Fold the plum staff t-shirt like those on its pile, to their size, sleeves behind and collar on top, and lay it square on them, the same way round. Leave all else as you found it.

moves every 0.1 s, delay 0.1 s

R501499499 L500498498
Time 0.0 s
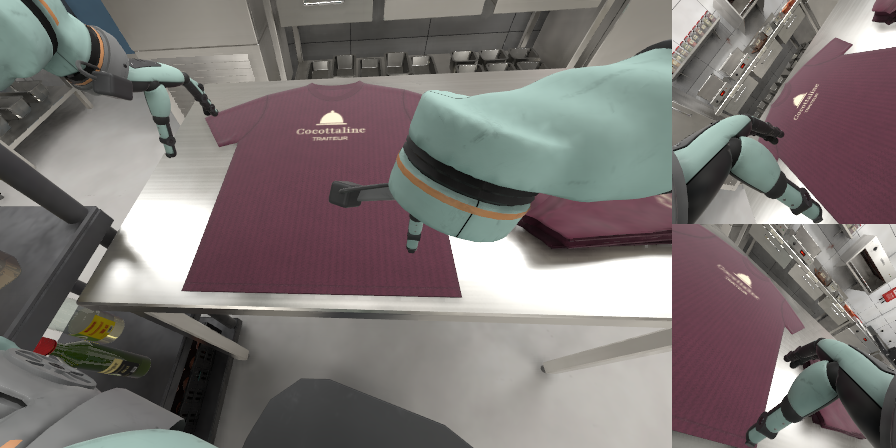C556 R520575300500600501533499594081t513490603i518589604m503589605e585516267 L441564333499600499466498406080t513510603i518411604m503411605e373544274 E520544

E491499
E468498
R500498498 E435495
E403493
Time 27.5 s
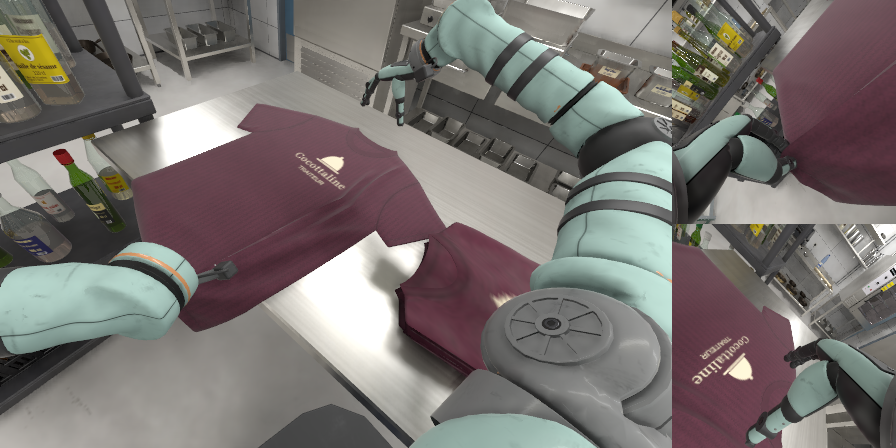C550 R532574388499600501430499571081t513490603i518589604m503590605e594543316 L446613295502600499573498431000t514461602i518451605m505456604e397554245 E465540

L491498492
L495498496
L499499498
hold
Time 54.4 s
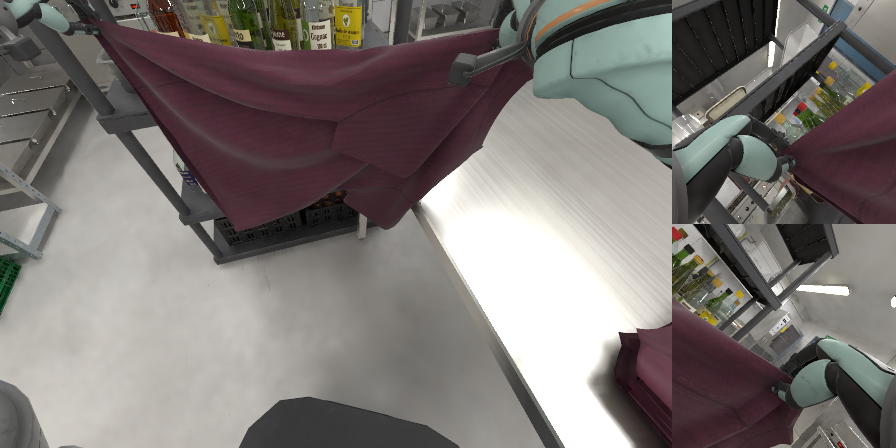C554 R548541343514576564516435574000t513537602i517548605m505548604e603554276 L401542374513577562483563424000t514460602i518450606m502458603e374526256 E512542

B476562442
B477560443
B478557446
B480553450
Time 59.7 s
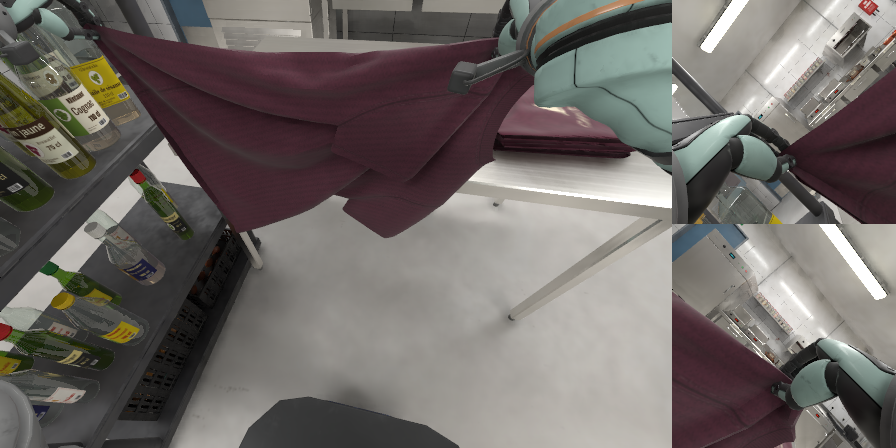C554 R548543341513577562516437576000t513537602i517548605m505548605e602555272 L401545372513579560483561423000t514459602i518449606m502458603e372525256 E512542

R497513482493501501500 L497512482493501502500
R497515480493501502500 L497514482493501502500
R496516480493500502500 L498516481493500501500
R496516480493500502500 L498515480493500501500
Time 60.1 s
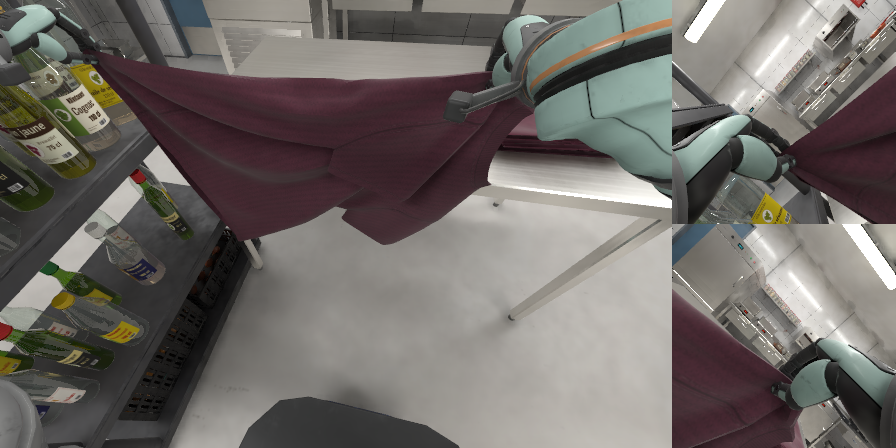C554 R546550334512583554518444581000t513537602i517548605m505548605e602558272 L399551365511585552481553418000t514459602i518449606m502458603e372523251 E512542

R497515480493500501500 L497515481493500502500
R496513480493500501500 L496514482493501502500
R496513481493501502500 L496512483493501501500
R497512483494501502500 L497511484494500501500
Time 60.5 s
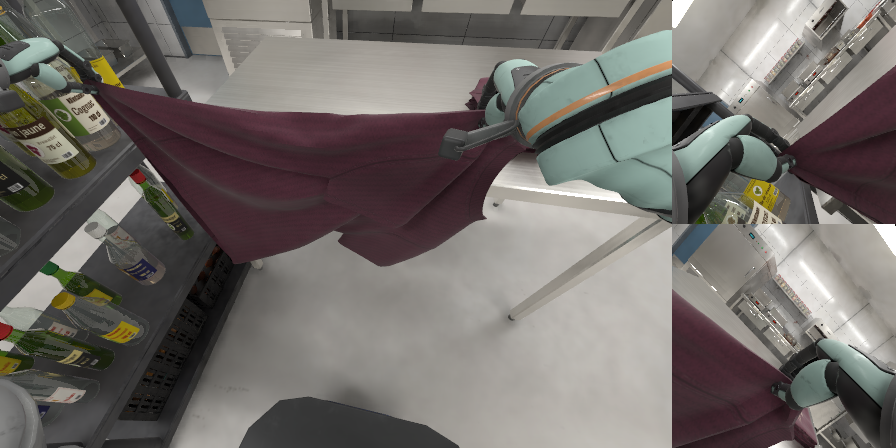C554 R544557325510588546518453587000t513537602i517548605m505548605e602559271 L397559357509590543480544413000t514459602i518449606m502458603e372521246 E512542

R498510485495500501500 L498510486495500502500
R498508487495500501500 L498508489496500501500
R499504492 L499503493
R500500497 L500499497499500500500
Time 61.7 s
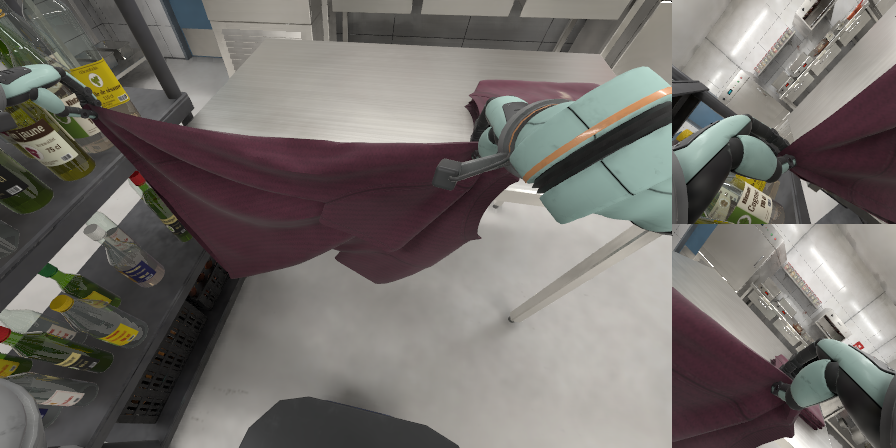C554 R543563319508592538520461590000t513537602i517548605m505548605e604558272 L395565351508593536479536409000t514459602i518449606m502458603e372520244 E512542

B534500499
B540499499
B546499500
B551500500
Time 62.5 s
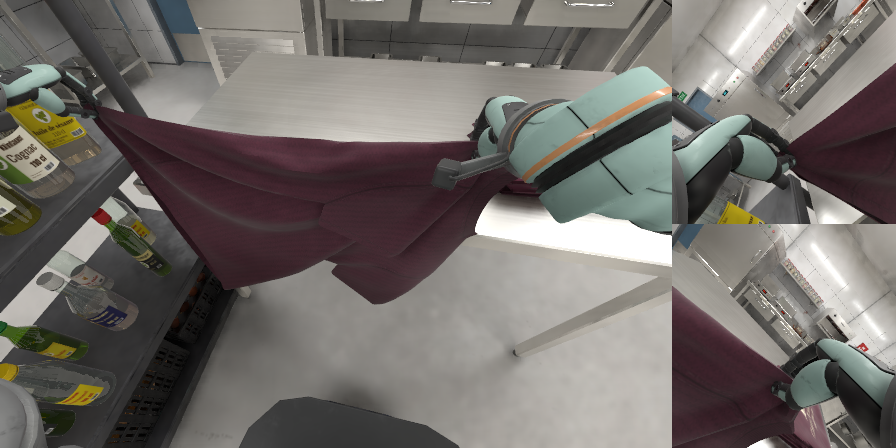C554 R542563319508592538520462590000t513537602i517548605m505548605e604558271 L395565351508593535480536409000t514459602i518449606m502458603e372520243 E512542

B566500500
B567499500
B566499499
B566499499
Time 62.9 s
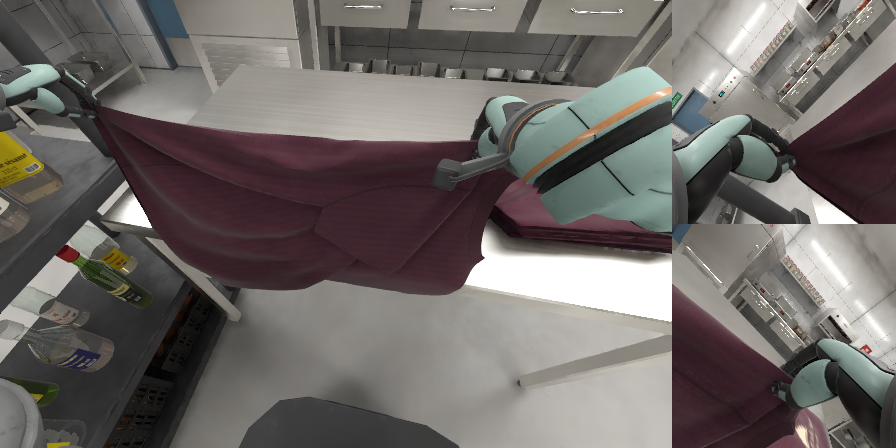C554 R542563318508592538520462590000t513537602i517548605m505548605e604557271 L395565351508593535480536409000t514459602i518449606m502458603e372519243 E512542

B564499499
B561500499
B558500499
B555499500
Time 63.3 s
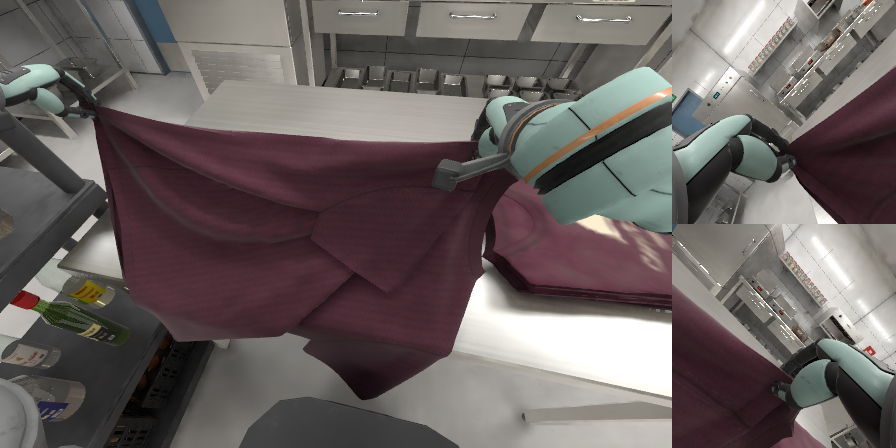C554 R542563318508592537520462590000t513537602i517548605m505548605e603557270 L395565350508593535479536409000t514459602i518449606m502458603e372519242 E512542

B551499500
B545500499
B539500499
B533500500
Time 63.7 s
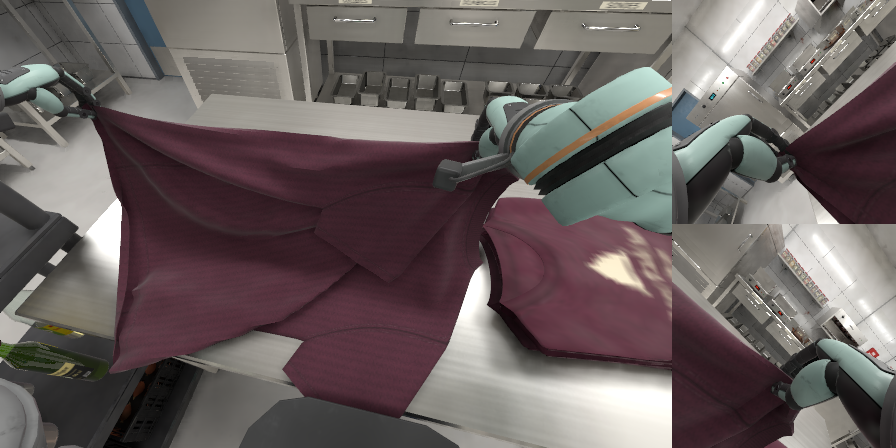C554 R542563318508592537520462590000t513537602i517548605m505548605e603557270 L395565350508593535479536409000t514459602i518449606m502458603e372519241 E512542

B527500500
R500497496500500500500 B520500500
R501498497 B513500500
hold
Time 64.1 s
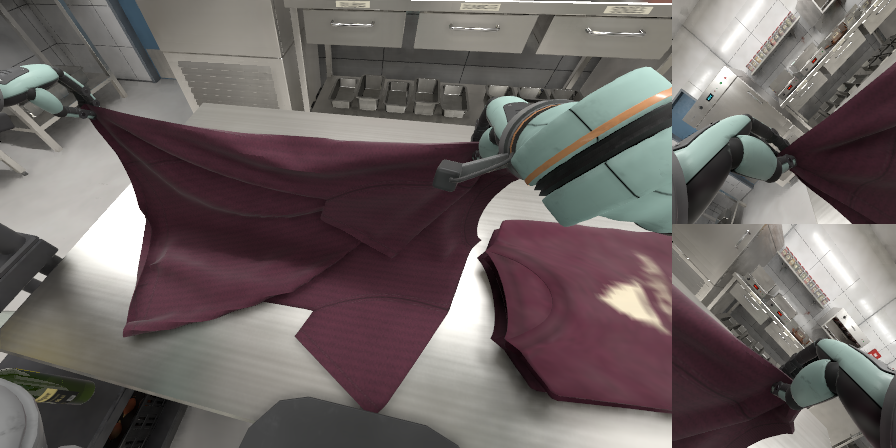C554 R542563318508592537520462590000t513537602i517548605m505548605e604557270 L395565350508593535479536409000t514459602i518449606m502458603e372519241 E512542

hold
hold
hold
hold
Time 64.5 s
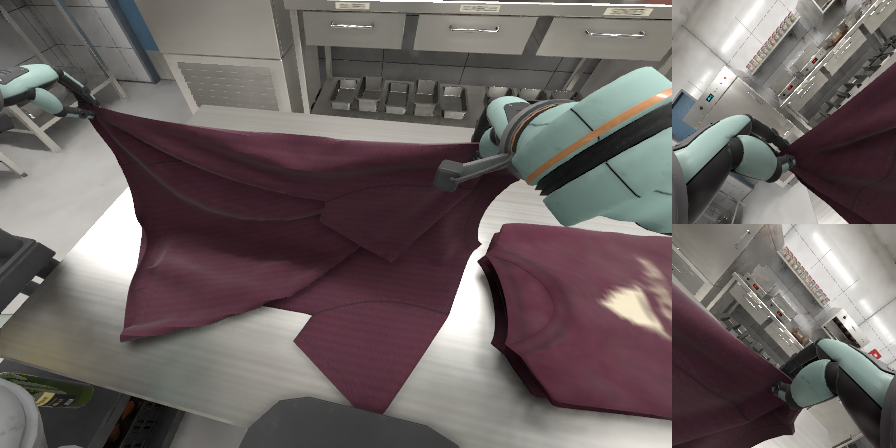C554 R542563318508592538520462590000t513537602i517548605m505548605e604557271 L395565350508593535480536409000t514459602i518449606m502458603e372519242 E512542

hold
hold
hold
hold
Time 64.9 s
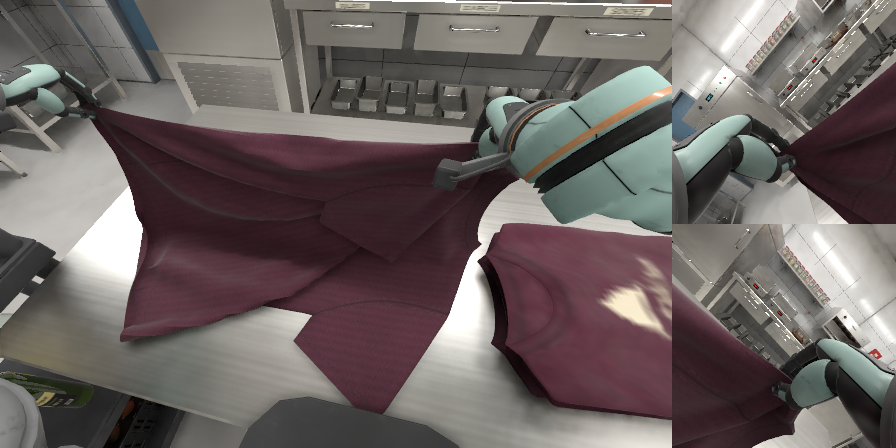C554 R542563318508592537520462590000t513537602i517548605m505548605e604557270 L395565350508593535479536409000t514459602i518449606m502458603e372519242 E512542

hold
hold
hold
hold
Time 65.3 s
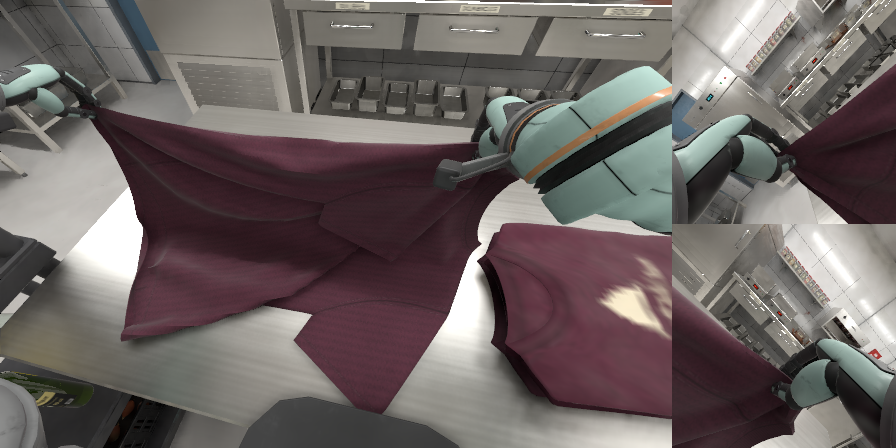C554 R543563318508592537520462590000t513537602i517548605m505548605e604557271 L395565351508593535479536409000t514459602i518449606m502458603e372519243 E512542

hold
hold
hold
hold
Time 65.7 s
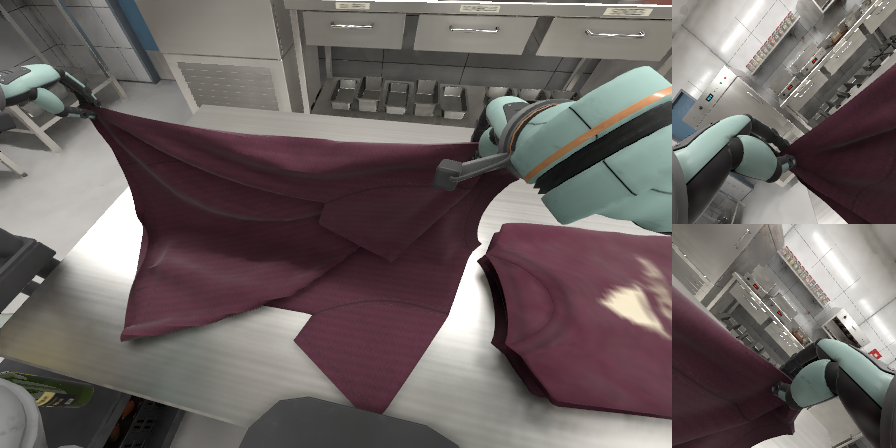C554 R542563318508592537520462590000t513537602i517548605m505548605e604557271 L395565350508593535479536409000t514459602i518449606m502458603e372519242 E512542

hold
hold
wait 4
R501502503 L501502503499500500500
R502506509499500500500 L502506508
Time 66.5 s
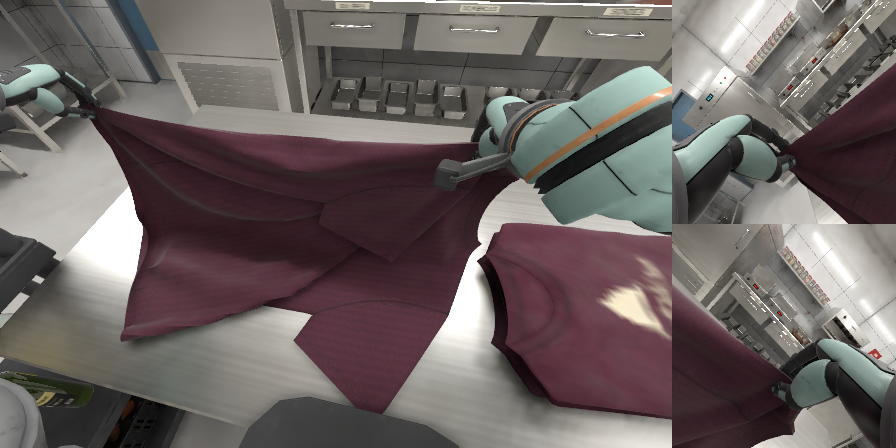C554 R542563318508592537520462590000t513537602i517548605m505548605e604557271 L395565350508593535479536409000t514459602i518449606m502458603e372519242 E512542

R502509512498500501500 L502508512498500501500
R502510513498500501500 L503509513498500501500
R503511514497500501500 L503510513498499501500
R504512514497500501500 L502511514498499501500
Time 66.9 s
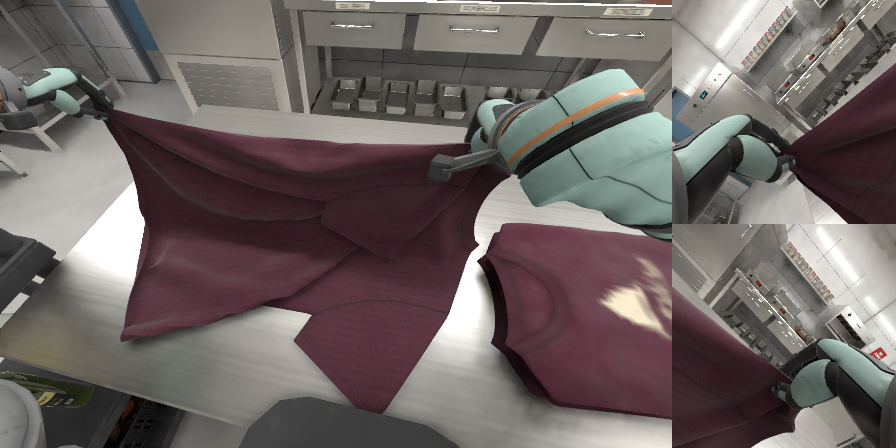C554 R543568324508593535520464591000t513537602i517548605m505548605e602563271 L396569356507594532479533408000t514459602i518449606m502458603e372522249 E512542

R504513515498499501500 L502512515497500501500
R504514517498499501500 L502514516497500501500
R504516518497500501500 L503515516497500501500
R504517518496500501500 L503516516496500502500
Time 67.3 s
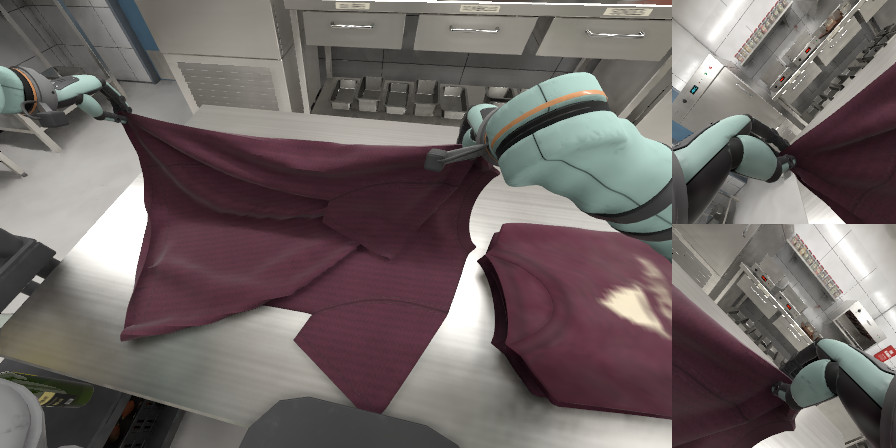C554 R544574331506595530520469593000t513537602i517548605m505548605e601569270 L397576363506596528479529406000t514459602i518449606m502458603e372527258 E512542

R504517517496500501500 L503518516496500502500
R503518517496500501500 L503518517497499501500
R503519517496500501500 L503519517497499501500
R503519516496500501500 L502520516496500501500
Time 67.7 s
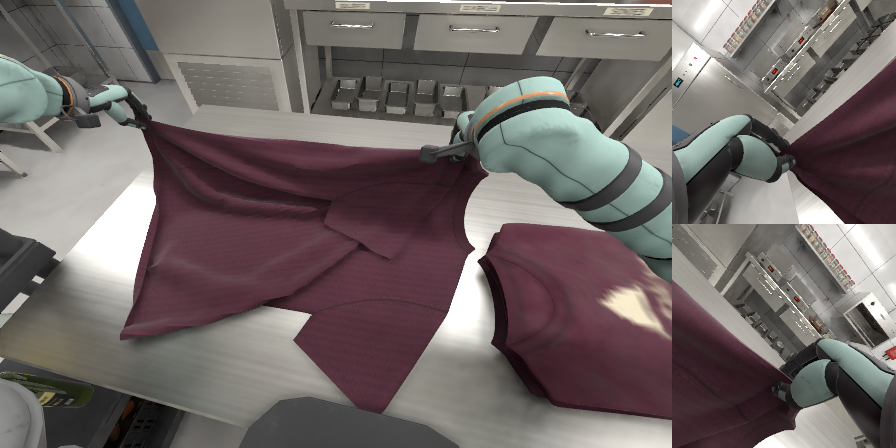C554 R546583339505597523520476595000t513537602i517548605m505548605e599572270 L398584370504597522479522405000t514459602i518449606m502458603e374534267 E512542

R503520515496500501500 L503520516495500502500
R502521515496499501500 L504519515496500502500
R502521515496500501500 L504519514496500501500
R502520513496500502500 L503519514496500501500
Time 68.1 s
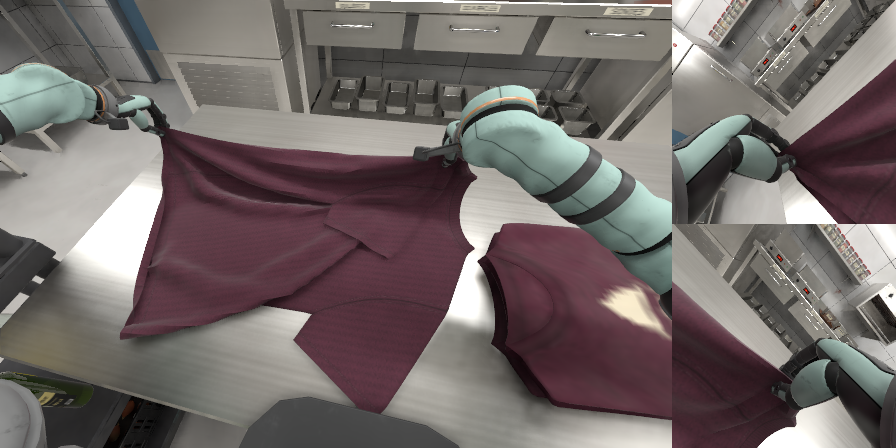C554 R546593347504599516520483597000t513537602i517548605m505548605e596575271 L399594378503599515478515404000t514459602i518449606m502458603e378541277 E512542

R502520512496500502500 L503519513496500502500
R503519511496500501500 L503518511496499502500
R503518510496500501500 L503517511496499501500
R503516510497500501500 L502516511496500501500
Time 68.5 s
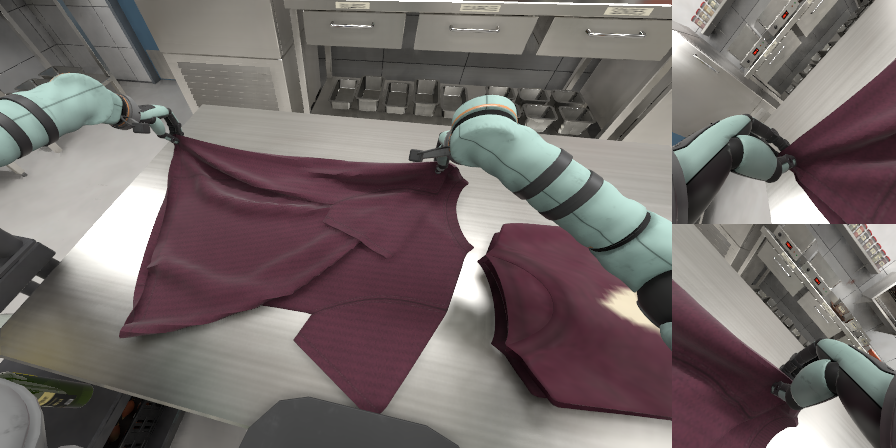C554 R547603353502600509520491597000t513537602i517548605m505548605e592577273 L400604383501600507479507403000t514459602i518449606m502458603e384548286 E512542

R503516509497500501500 L502516509496500501500
R502515508497500501500 L503515508497500501500
R501513507497500501500 L503513507498500502500
R502511505497500501500 L502510505498500502500
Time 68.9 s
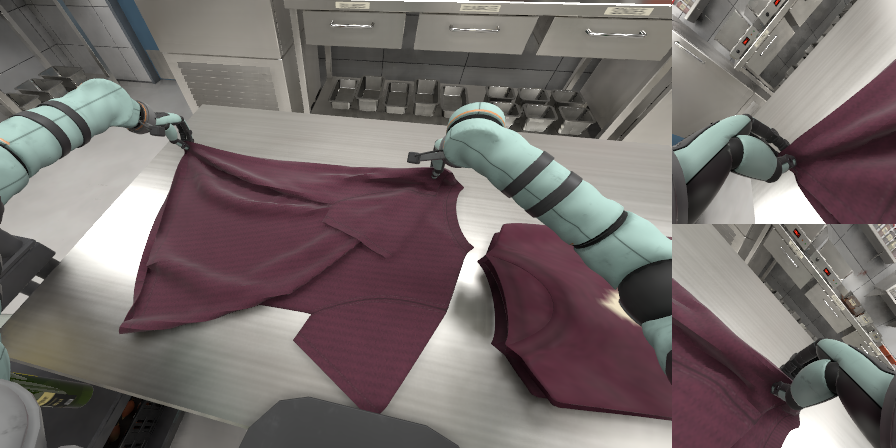C554 R548611357500600503521497598000t513537602i517548605m505548605e588579274 L400612388501600501478501402000t514459602i518449606m502458603e391555293 E512542

R502506502 L501504502
hold
hold
hold
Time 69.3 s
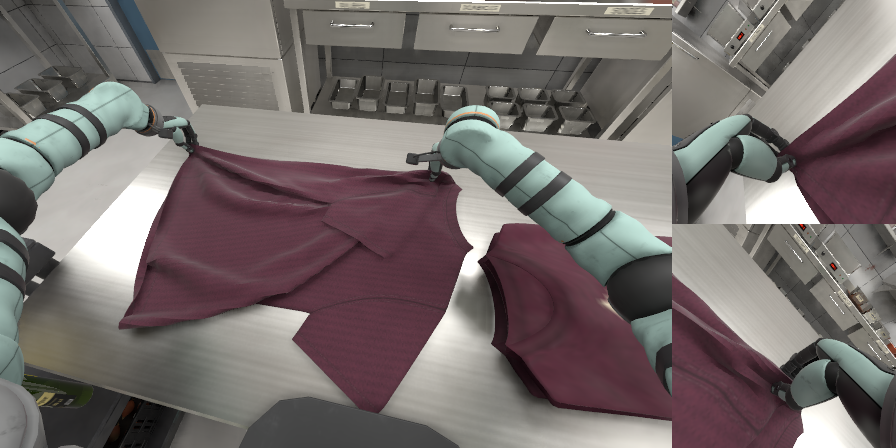C554 R548614359500600500520500598000t513537602i517548605m505548605e587579275 L401615390499600499478499402000t514459602i518449606m502458603e395557296 E512542

L501498498
hold
Lt503478486i498524489m501504497
Lt501492496i499513495m501498500
Lt499510502i499501499m500490502
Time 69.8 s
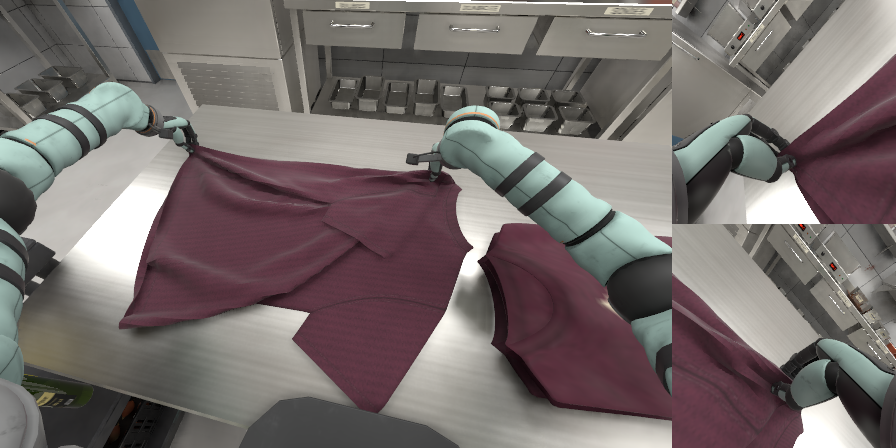C554 R548614359500600501521499598000t513537602i517548605m505548605e587579275 L401615390499600499478499402000t514460602i519449606m502458603e395557296 E512542

Lt498516503i499496500m500488503
Lt498518503i499496500m501488503
Li500496500m501493501
Lt500504500m501498500
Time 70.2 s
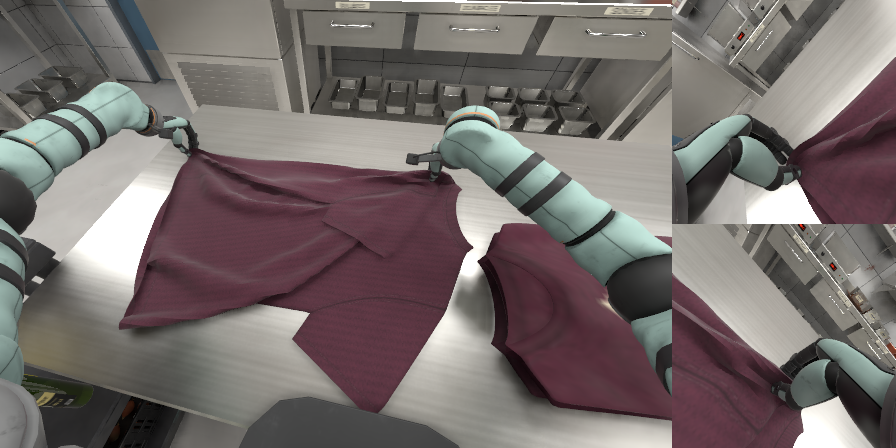C554 R548614359500600501521499598000t513537602i517548605m505548605e587579275 L401615390499600499478499402016t513474605i517446606m503446606e395557296 E512542

hold
L501497498t500503500i500496500m500497500
L501496498t500508500i500491500m500492500
L501493499t500505500i500495500m500495500
L501489499499500499500t500508500i500493500m500493500
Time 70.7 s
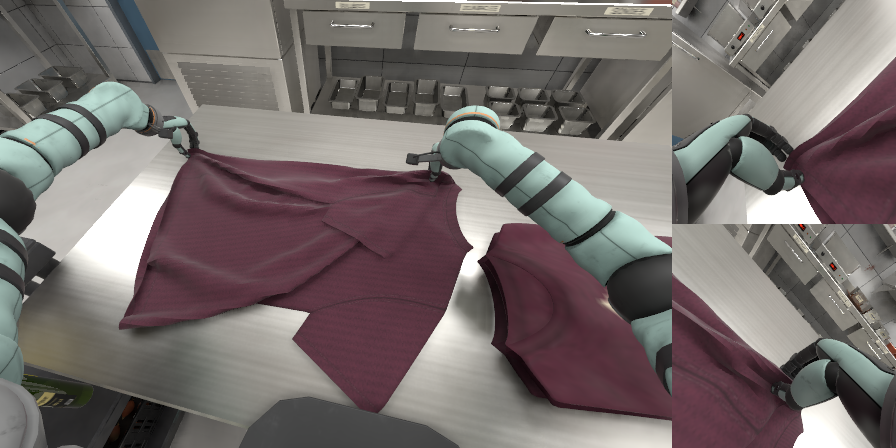C554 R548614359500600501521499598000t513537602i517548605m505548605e587579275 L401615390499600499478499402025t513479604i518442605m504442605e394557296 E512542

L502483495t500505500
L503479488e489483491
L504478479e481480484
L506481473e479482480
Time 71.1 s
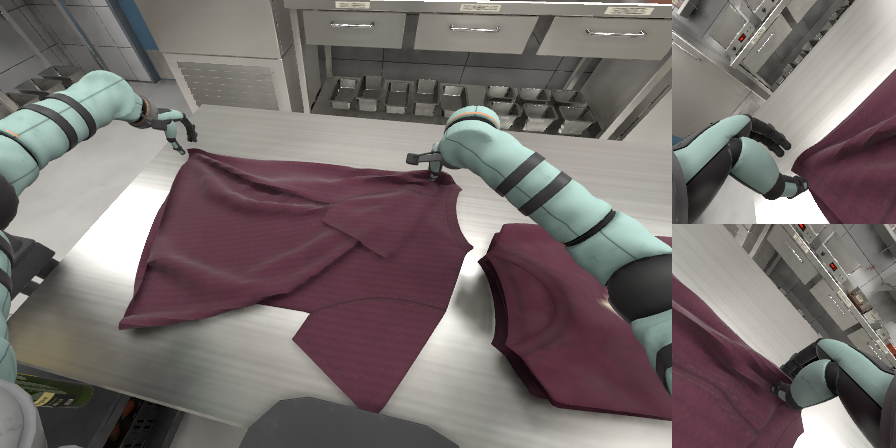C554 R548614359500600501521500598000t513537602i517548605m505548605e587579274 L401609388499600498478498402038t513486604i518435605m504435605e392552293 E512542

L507488470
L507496470
L506501473
L504503479
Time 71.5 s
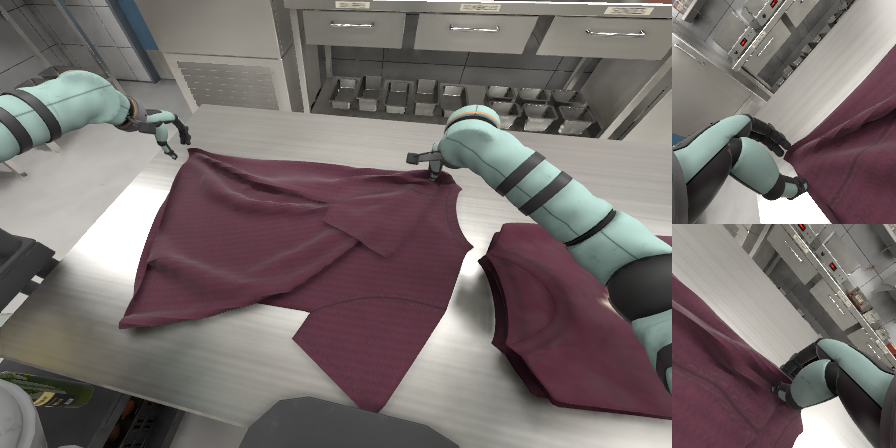C554 R548614359500600501521499598000t513537602i517548605m505548605e587579275 L403604376499600499479499402039t513487604i518435605m504435605e382544284 E512542

L502503487
L501501494
hold
hold
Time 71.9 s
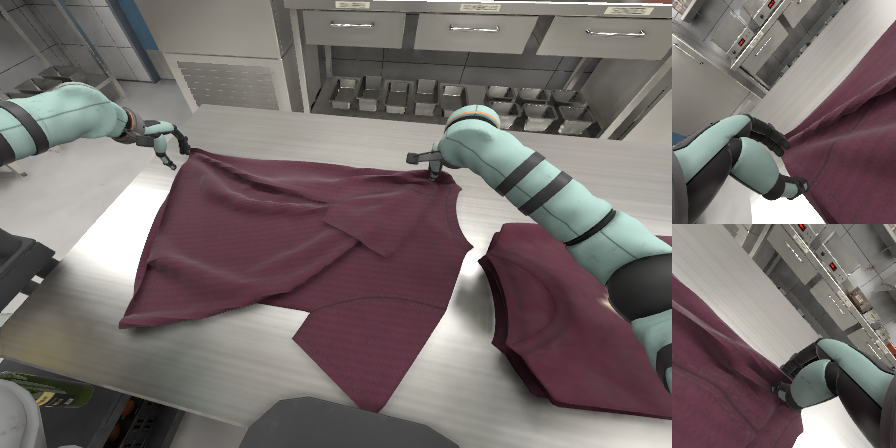C554 R548614359500600501521499598000t513537602i517548605m505548605e587579275 L404606371500600498478498402039t513487604i518435605m504435605e379543279 E512542

hold
L502501498500498500500
L502506497501496500500
L502509496501494500500
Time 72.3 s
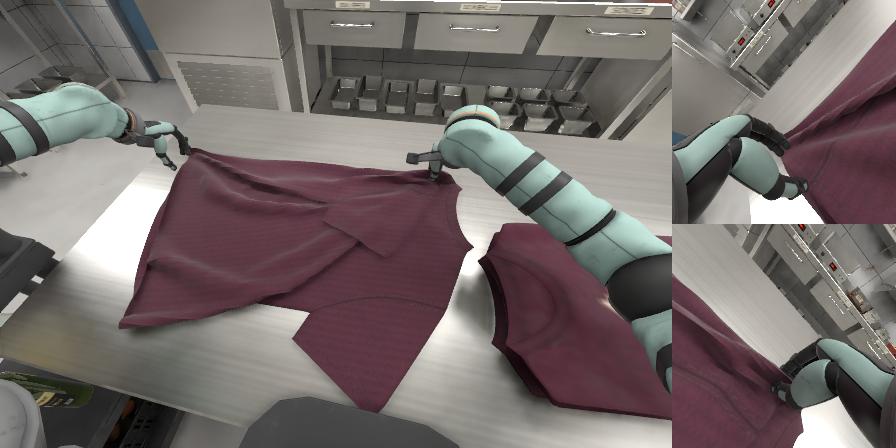C554 R548614359500600501521499598000t513537602i517548605m505548605e587579275 L404607370500600498480498402039t513487604i518435605m504435605e379543279 E512542

L501510495500493500500
L502510495500493500500
L502510496500494501500
L502509497500495501500
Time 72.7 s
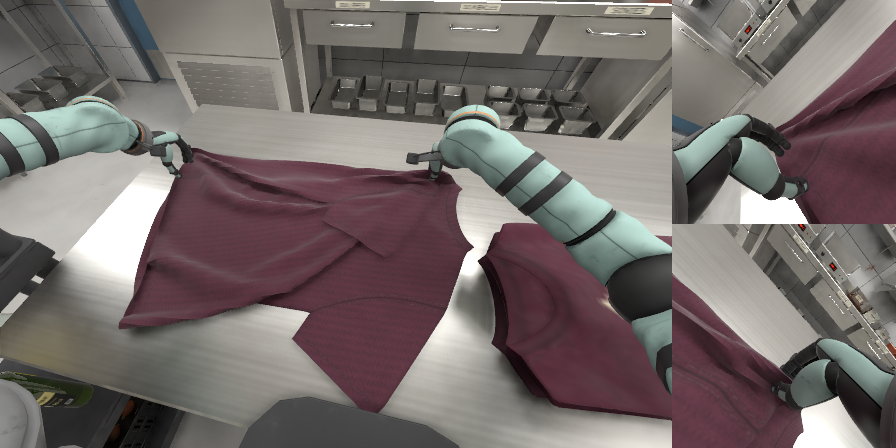C554 R548614359500600501521499598000t513537602i517548605m505548605e587579275 L405612369500600499489499401039t513487604i518435605m504435605e379543279 E512542

L502507497501495500500
hold
L501499498
hold
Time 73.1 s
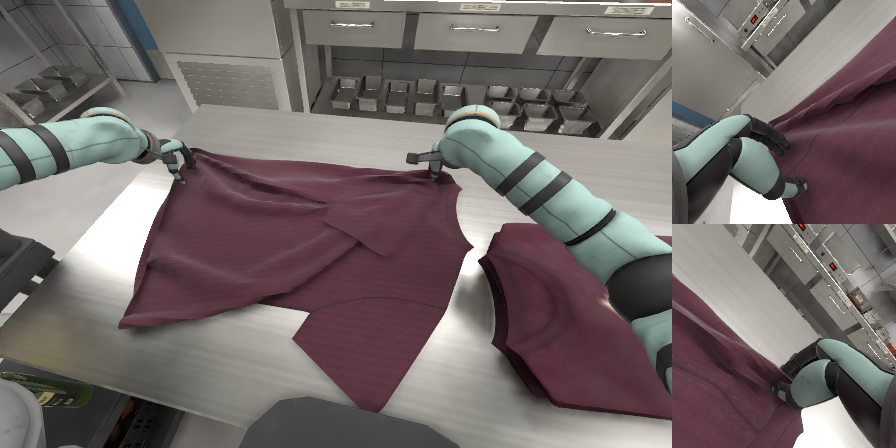C554 R548614359500600501521499598000t513537602i517548605m505548605e587579275 L405615369500600499496499400039t513487604i518435605m504435605e379545280 E512542

hold
L500498499
L500500499
L501501499
L501501499
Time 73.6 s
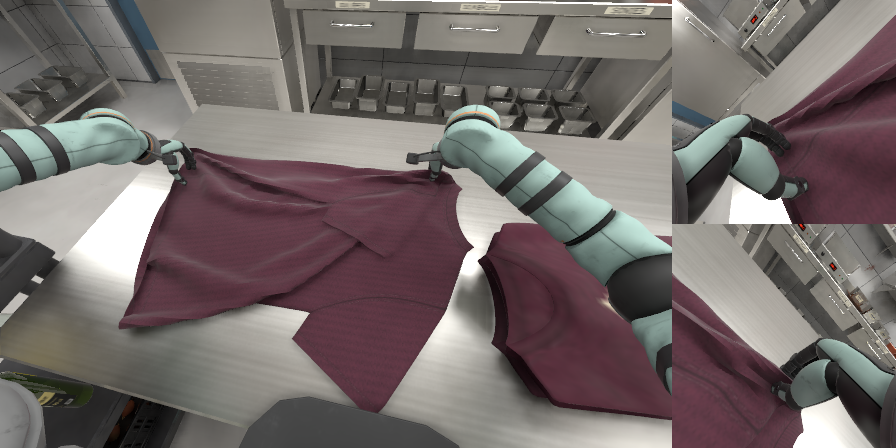C554 R548614359500600501521499598000t513537602i517548605m505548605e587579275 L405616369500600499496499400039t512487604i518435605m504435605e379545280 E512542

L501501499
L501502499
L501502499
L501501498
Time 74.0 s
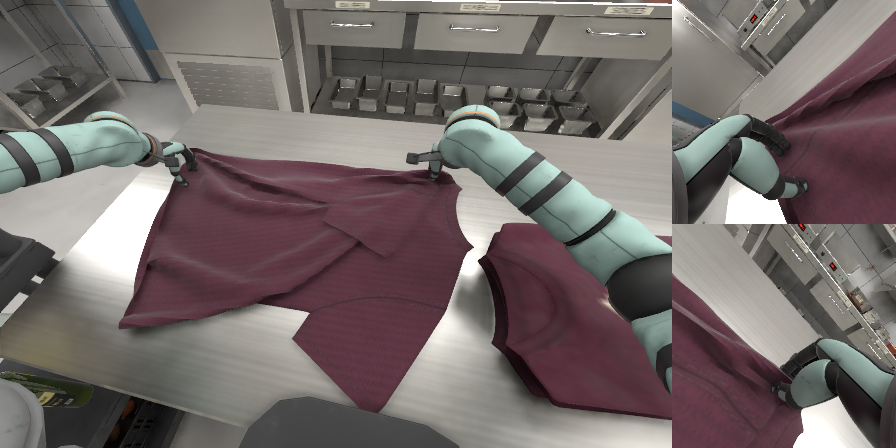C554 R548614359500600501521499598000t513537602i517548605m505548605e587579275 L405618369500600499496499400039t513487604i518435605m504435605e379546280 E512542

L500502498
L500498499
hold
hold
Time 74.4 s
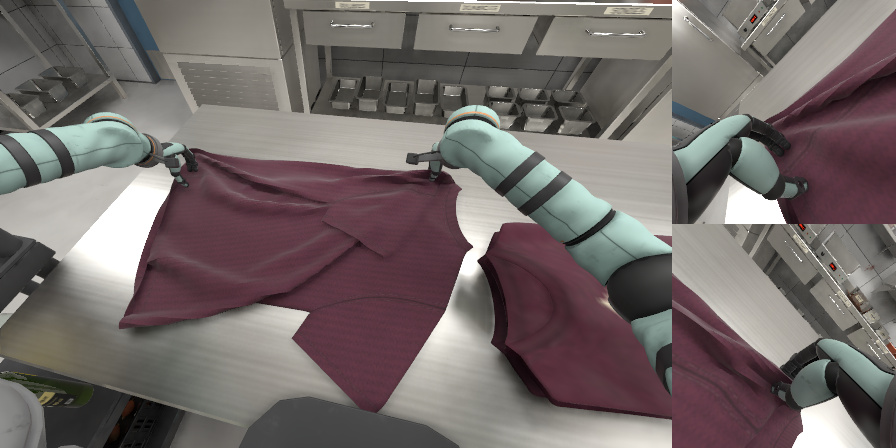C554 R548614359500600501521499598000t513537602i517548605m505548605e587579275 L405618369500600499496499400039t513487604i518435605m504435605e379546280 E512542

hold
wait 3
L501499498
Lt500498500i500501500
Lt501489498i500506499m500503499
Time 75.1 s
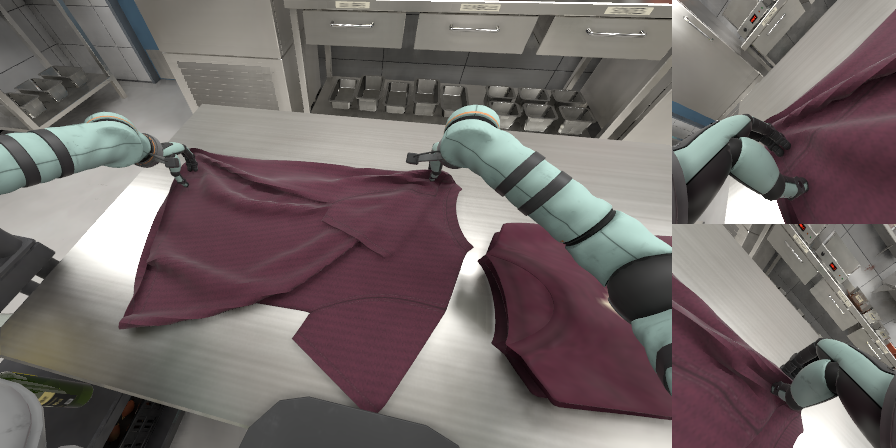C554 R548614359500600501521499598000t513537602i517548605m505548605e587579275 L405618369500600499496499400039t513487604i518435605m504435605e379546280 E512542

L501500499t501481496i500512498m500506498
Lt502478494i500514497m500508498
Lt501486497m500506499
Lt500497500i500503500m500504500
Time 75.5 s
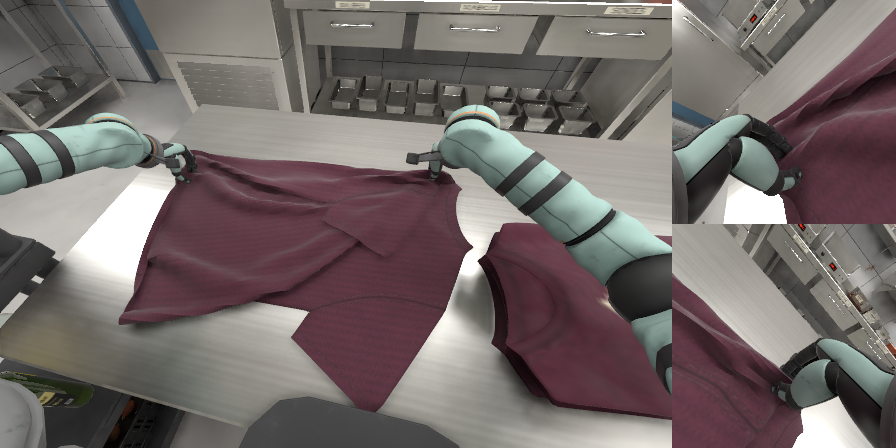C554 R548614359500600501521499598000t513537602i517548605m505548605e587579275 L405618369500600499496499400015t514471601i518445604m504440604e379546280 E512542

Lt499504502i500499501m500502501
L500499499t499506503i500497502
Lt499506502
Lt499505502m500500501
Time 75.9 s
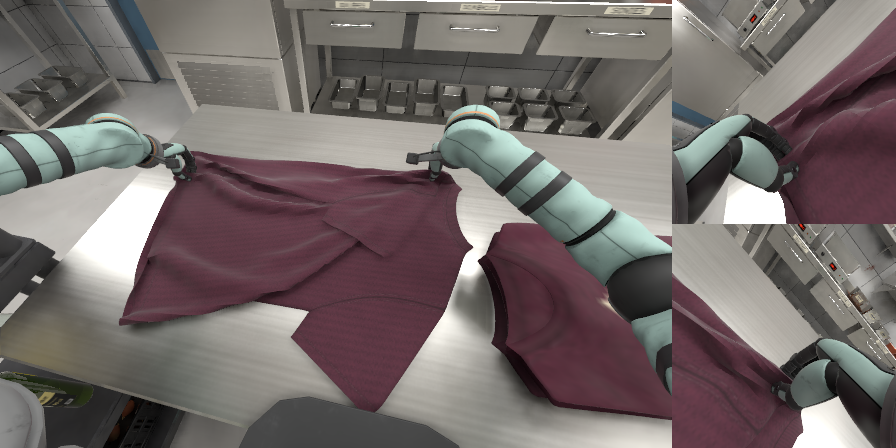C554 R548614359500600501521499598000t513537602i517548605m505548605e587579275 L405618369500600499496499400010t514469602i518448604m504444604e379546280 E512542

hold
Lt500505502i500497501m500499501
Lt500507501i500495501m500497501
L501500498t500508501i500494501m500496501
Lt500508500i500494500m500496500
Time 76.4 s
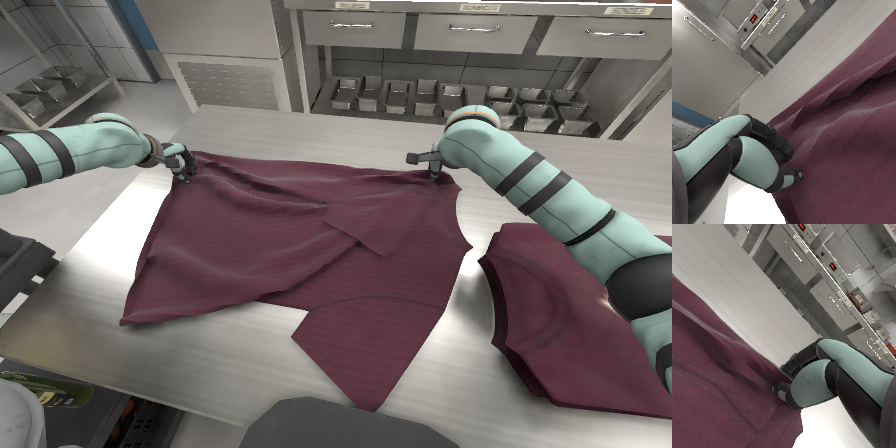C554 R548614359500600501521499598000t513537602i517548605m505548605e586579275 L405618369500600499496499400019t513475604i518445605m504443605e379546281 E512542

Lt500507500i500495500m500497500
Li500496500m500497500
Lt500504501i500496501
Lt500499501i500501501m500502501
L500499499t501491499i500504500m500503500
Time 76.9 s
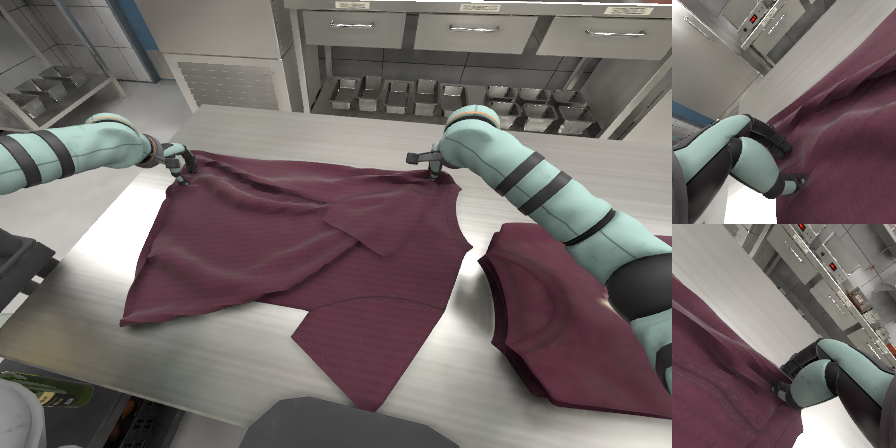C554 R548614359500600501521499598000t513537602i517548605m505548605e586579275 L405618369500600499496499400029t513482604i518440605m504440605e379546280 E512542

Lt502477493i500514496m500508498
L501500499t503468487i499521492m500511496
Lt503472487i499519492m500511496
Lt502482492i500513495m500508498
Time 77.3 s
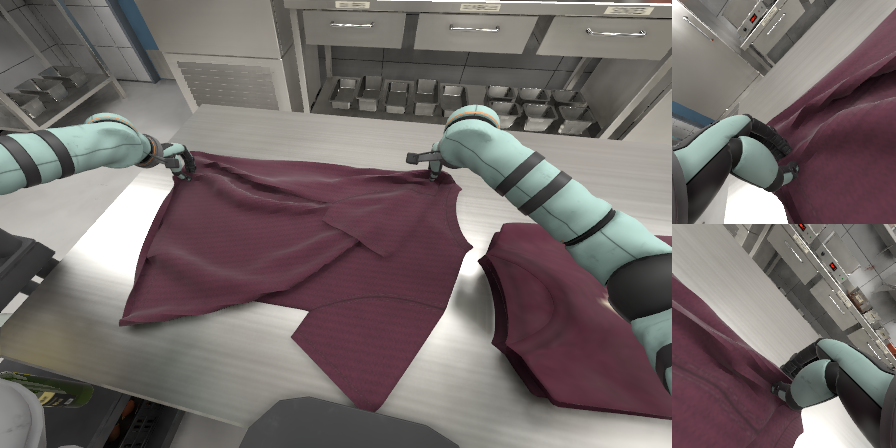C554 R548614359500600501521499598000t513537602i517548605m505548605e587579275 L405618369500600499496499400002t514464600i517451602m504447603e379546280 E512542

Lt502485493i500512496m500505499
L500499499t501488495i500511497
L500500499t500493498i499508498m500503500
Lt500497500i500506499m500502501
Lt500500501i500504500m500501501
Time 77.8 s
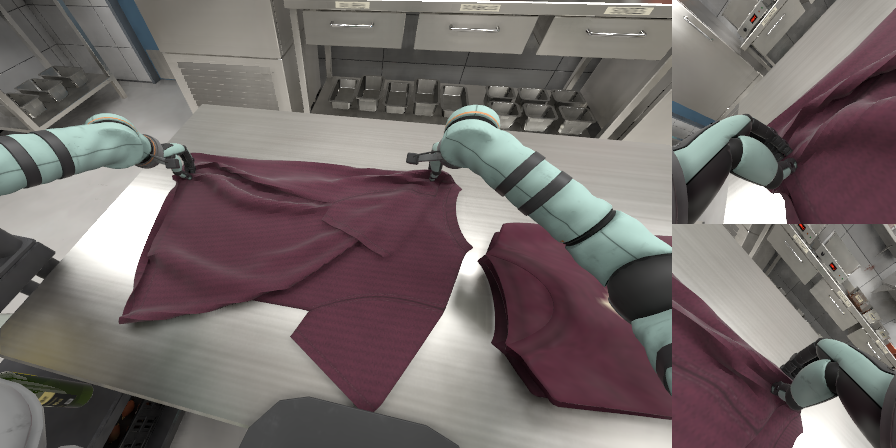C554 R548614359500600501521499598000t513537602i517548605m505548605e587579275 L405618369500600499496499400001t514464601i517451604m503450604e379546280 E512542

Lt499501501i500503500
hold
Lt499502501i500501500m500499500
Lt499505502i501499501m500499501
L501500498t500497499i500503499m500501500
Lt501489496i500508497m500504499
L501500499t501486495i500509496m500505498
Lt502482492i499512495m500506497
Lt504473485i499519491m501509496
